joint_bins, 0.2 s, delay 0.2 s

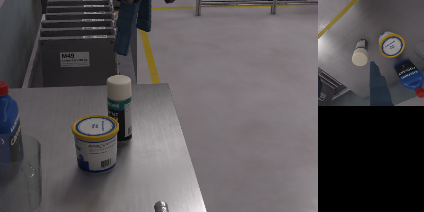R joints -40 17 7 14 -14 19 16, 638 336 282, 23 6 -97, -30 96 -1, 116. Torso joints 412. Camera -192 1237 744, 55 -70 -45, -78 -63 1

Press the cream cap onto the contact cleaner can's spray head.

done
